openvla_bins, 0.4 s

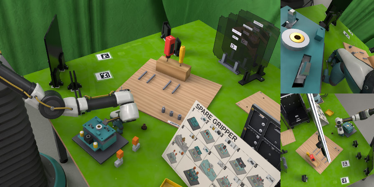R -113 170 1464, -3 75 66, -47 -59 66, 15, tips 17 26 106, 17 68 107, 6 43 75, -10 40 67, -21 39 59. Base. Camera 1088, 3 -75 -66

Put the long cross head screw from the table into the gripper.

128 128 128 128 128 128 17 128 132 128 129 121 128 128 128 128 128 128 128 128 128 128 128 128 128
